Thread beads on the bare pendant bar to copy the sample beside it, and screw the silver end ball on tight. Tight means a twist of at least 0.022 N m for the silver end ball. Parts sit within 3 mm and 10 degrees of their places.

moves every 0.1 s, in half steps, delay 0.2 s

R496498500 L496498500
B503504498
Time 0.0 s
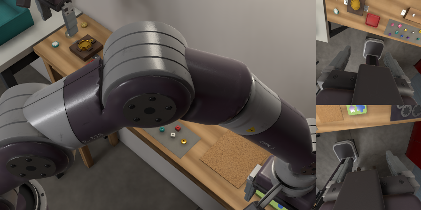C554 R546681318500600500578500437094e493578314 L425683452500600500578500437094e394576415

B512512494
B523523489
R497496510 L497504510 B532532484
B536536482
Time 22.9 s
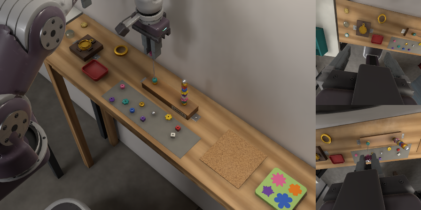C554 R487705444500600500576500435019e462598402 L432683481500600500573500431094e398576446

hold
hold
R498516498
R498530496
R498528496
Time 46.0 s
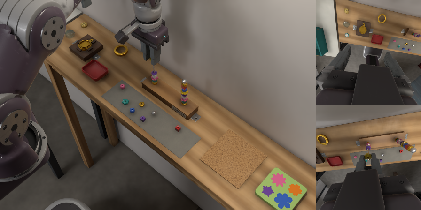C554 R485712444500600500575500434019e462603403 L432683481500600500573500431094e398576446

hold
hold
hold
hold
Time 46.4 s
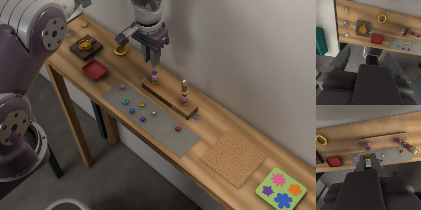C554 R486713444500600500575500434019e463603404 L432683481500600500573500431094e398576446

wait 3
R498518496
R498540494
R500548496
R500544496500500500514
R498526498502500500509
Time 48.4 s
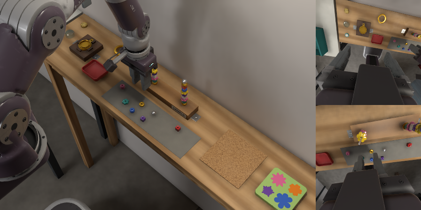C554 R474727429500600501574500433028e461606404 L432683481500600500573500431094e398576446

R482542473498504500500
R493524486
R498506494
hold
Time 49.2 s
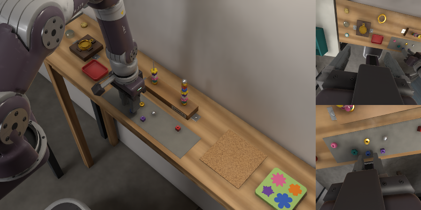C554 R469737422500600500573500431028e461613406 L432683481500600500573500431094e398576446

R500526500
R500518500
R498510498
hold
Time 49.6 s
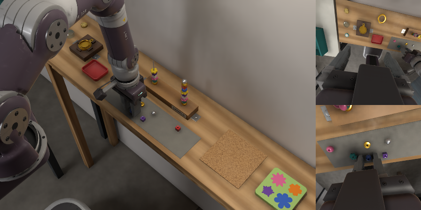C554 R469743423500600500573500431028e461618407 L432683481500600500573500431094e398576446

hold
R500498498502500500472
hold
hold
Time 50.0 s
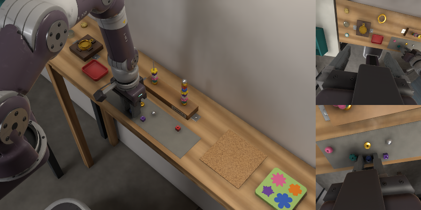C554 R469744423500600500573500431027e461619407 L432683481500600500573500431094e398576446

hold
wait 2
R500484498
R502466500
R509442507
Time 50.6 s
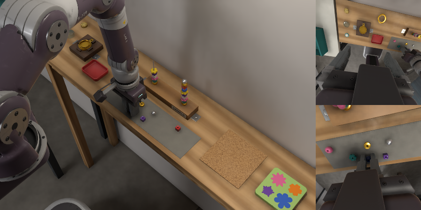C554 R469742423500600501573500431014e461617406 L432683481500600500573500431094e398576446

R515424515498500500500
R522416524
R527416536
R531420544
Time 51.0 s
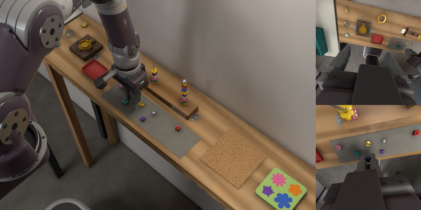C554 R473728426500600501573500431014e461605404 L432683481500600500573500431094e398576446

R538424549
R544432555
R544444555
R534462548
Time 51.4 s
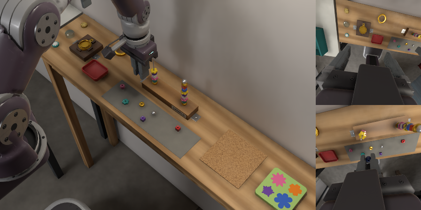C554 R481711437500600500573500431014e461597402 L432683481500600500573500431094e398576446

R523480534
R511492517
hold
hold
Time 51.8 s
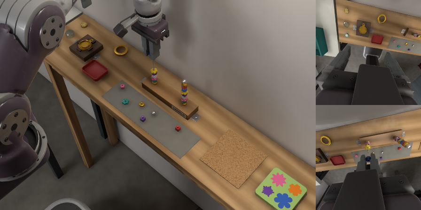C554 R486706445500600500573500431014e462599403 L432683481500600500573500431094e398576446

hold
R500512496
R500524496
R498522498
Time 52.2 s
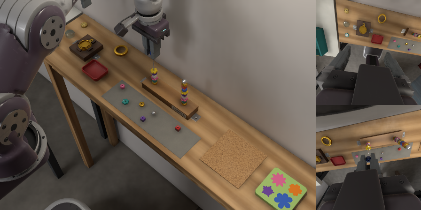C554 R486707445500600500573500431014e462600403 L432683481500600500573500431094e398576446

R498516498
R498510498
R498508496
R498508496
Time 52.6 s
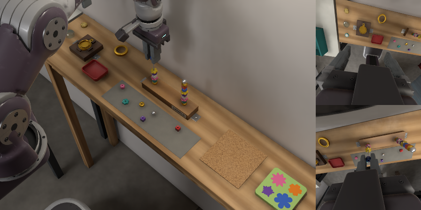C554 R486712445500600500573500431014e463603404 L432683481500600500573500431094e398576446

R498508496
hold
R500500498
hold
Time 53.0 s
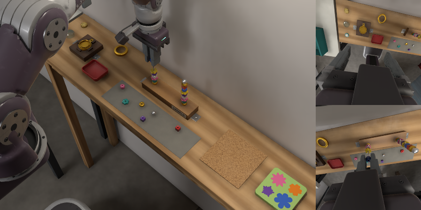C554 R486713445500600500573500431014e463604404 L432683481500600500573500431094e398576446

hold
R498514498
R498530500
R500536500
R500532500502500500515
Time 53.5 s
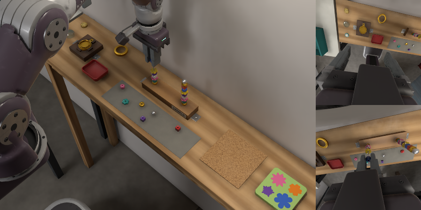C554 R486716445500600500573500431014e463607405 L432683481500600500573500431094e398576446

R500520498502500500514
hold
R498498496
hold
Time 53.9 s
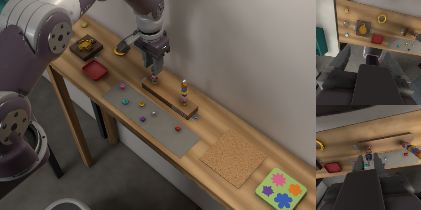C554 R486722445500600500573500431028e464611406 L432683481500600500573500431094e398576446

hold
hold
R489498485
R478498468
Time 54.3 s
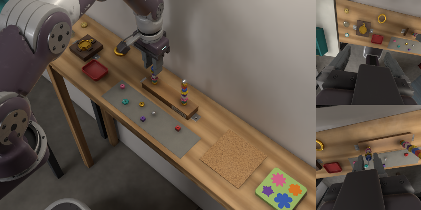C554 R486722445500600500573500431028e464611406 L432683481500600500573500431094e398576446

R474500440
R478504415
R501510406
R527514408
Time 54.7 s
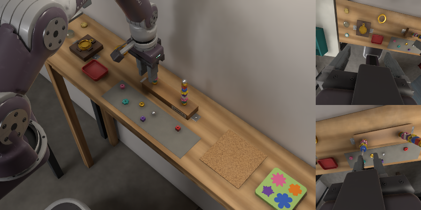C554 R481722433500600501573500431028e464604403 L431683481500600500573500431094e398576446

R550520416
R563528423
R569534433
R570538443
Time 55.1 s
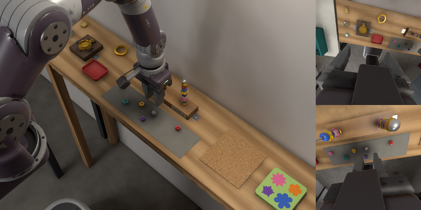C554 R491727415500600501573501431028e474605394 L432683481500600500573500431094e398576446

R553538460
R532534478498498498500
R515520489
hold
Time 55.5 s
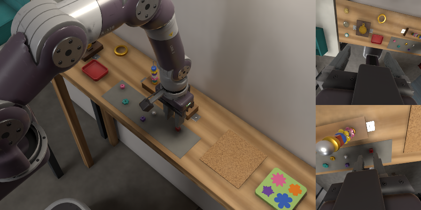C554 R502735406499600500573501432028e483613389 L432683481500600500573500431094e398576446

hold
hold
hold
hold
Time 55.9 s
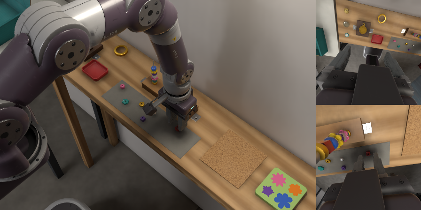C554 R503736405500600500573500432028e483614388 L432683481500600500573500431094e398576446

R500498500
hold
R500498500
hold
hold
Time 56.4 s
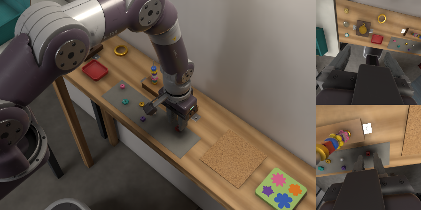C554 R503736406500600500573500432028e483614388 L432683481500600500573500431094e398576446

hold
R498512500500502500500
R498524502
R498528500502502500500
R498526498502502500500
R496518498
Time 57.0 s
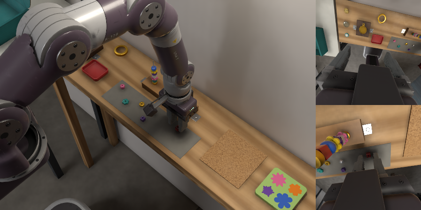C554 R503740406500600500573500431028e484618389 L432683481500600500573500431094e398576446

R498508500
R498502498
hold
R498498498500500500472
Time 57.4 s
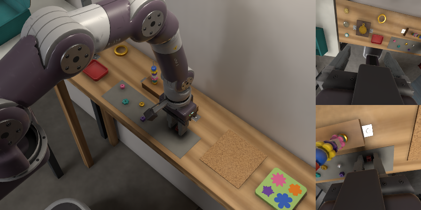C554 R503744406500600500572500431028e484621389 L432683481500600500573500431094e398576446

hold
hold
hold
hold
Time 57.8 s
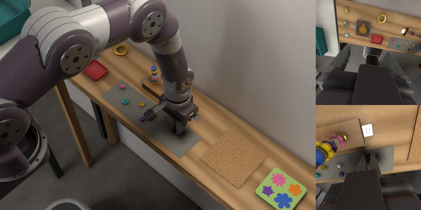C554 R503744406500600500572500431013e484621389 L432683481500600500573500431094e398576446

hold
R496484498
R492466501
R483444509
R472426522500498500500
R467420539
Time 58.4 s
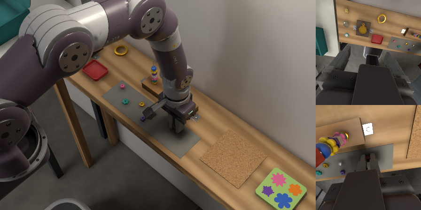C554 R502739406500600500572500431013e482614389 L432683481500600500573500431094e398576446

R466422551498498500500
R466426561
R469432564500498502500
R469442568500496502500
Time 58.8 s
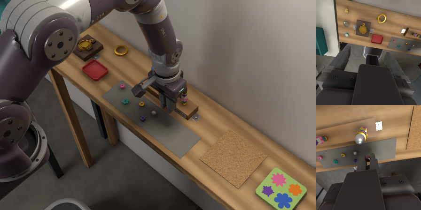C554 R495722415501600500573499432013e473600393 L432683481500600500573500431094e398576446

R473448574
R476458580
R478468582502498502500
R483480567
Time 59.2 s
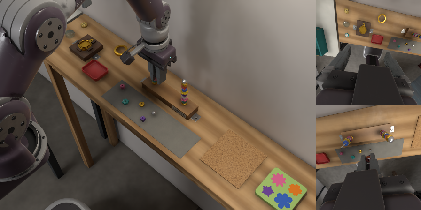C554 R489710431501600500574499433013e465596398 L432683481500600500573500431094e398576446

R489488547502498500500
R496494522
hold
hold
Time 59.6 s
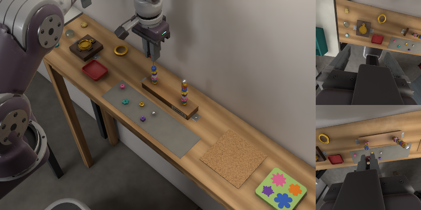C554 R486706445500600500575500434013e462599402 L432683481500600500573500431094e398576446

hold
R500510498
R500520500
R500520500
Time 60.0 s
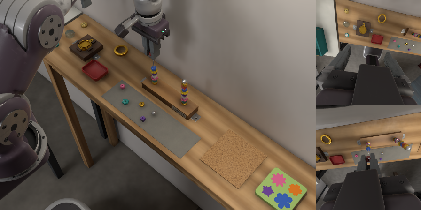C554 R486706445500600500575500434013e462599402 L432683481500600500573500431094e398576446

R500516498
R500512498
R500510498
R498508498
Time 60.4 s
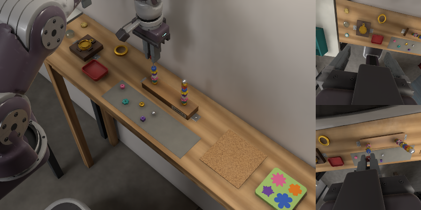C554 R486711445500600500575500434013e463603403 L432683481500600500573500431094e398576446

R498508498
hold
hold
hold
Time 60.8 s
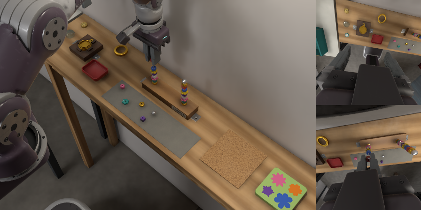C554 R486713445500600500575500434013e463604404 L432683481500600500573500431094e398576446

hold
hold
R500508498
R500518496
R500522496
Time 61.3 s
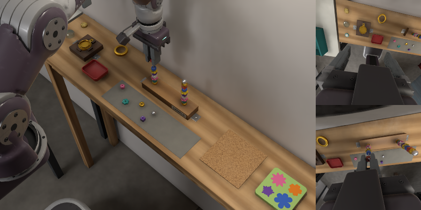C554 R486714445500600500575500434013e463605404 L432683481500600500573500431094e398576446

R500518498500500500515
R500510498
hold
hold
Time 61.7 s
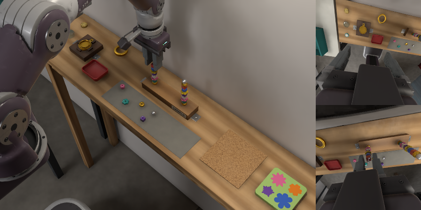C554 R487718445500600500575500434028e464608405 L432683481500600500573500431094e398576446

hold
hold
R489496485
R478496468
R464510446
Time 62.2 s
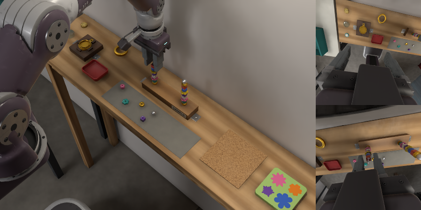C554 R486718445500600500575500434028e463607404 L432683481500600500573500431094e398576446

R455528431500502500500
R463554437500504500500
R479572455500504500500e509544513 Le502504502
R490568477498504500500
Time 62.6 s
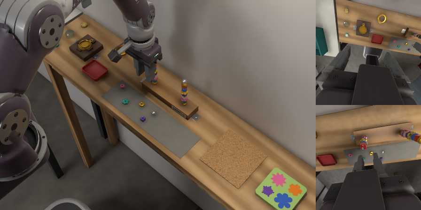C554 R478723433500600500575500433028e462605403 L431683481500600500573500431094e398576446

R493550490500504500500
R494526496
hold
hold
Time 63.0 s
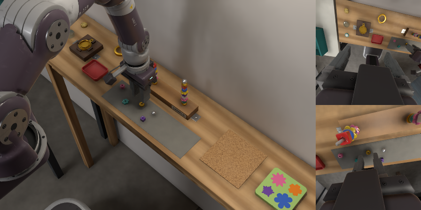C554 R476736429500600500573500431028e463614406 L432684481500600500573500431094e398576446

R500498498
R502502498
R502512498
R500522498
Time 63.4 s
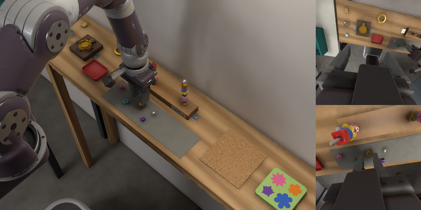C554 R476736429500600500573500431028e463614406 L432683481500600500573500431094e398576446

R498526498
R498526498
R498518498
R500510498
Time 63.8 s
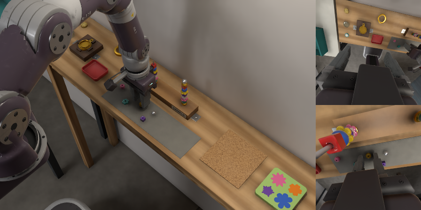C554 R476741429500600500573500431028e464620406 L432683481500600500573500431094e398576446

hold
hold
hold
R498498498500500500472
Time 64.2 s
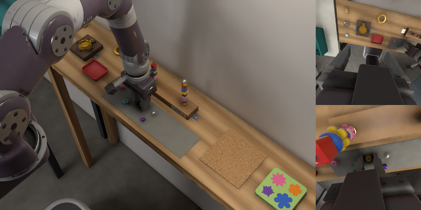C554 R476744429500600500573500431028e464621406 L432683481500600500573500431094e398576446

hold
hold
hold
hold
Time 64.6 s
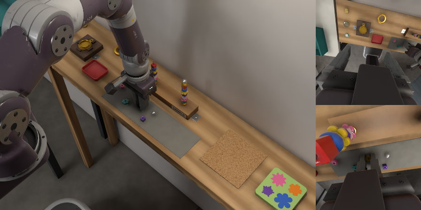C554 R476744429500600500573500431016e464621406 L432683481500600500573500431094e398576446

hold
R500480500
R502458504
R507432510
R511412519
R516404527
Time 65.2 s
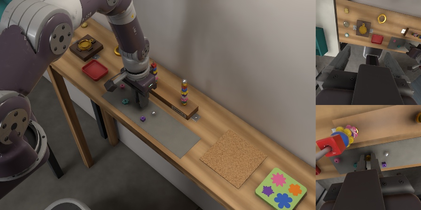C554 R477738429500600500573500431016e463614405 L432683481500600500573500431094e398576446

R520406533
R527410540
R529418546
R527438544
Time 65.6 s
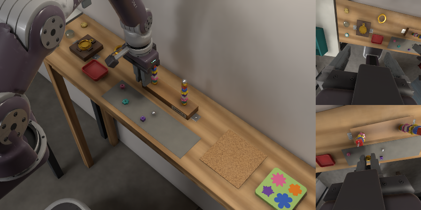C554 R481717436500600500573500431016e462600403 L432683481500600500573500431094e398576446

R523462536
R511482519
R502494504
hold
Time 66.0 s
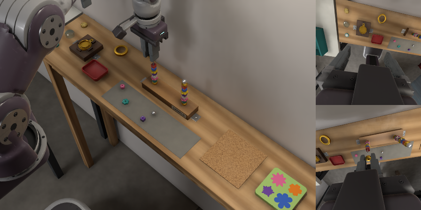C554 R486706445500600500573500431016e462599403 L432683481500600500573500431094e398576446

hold
hold
hold
R498514498
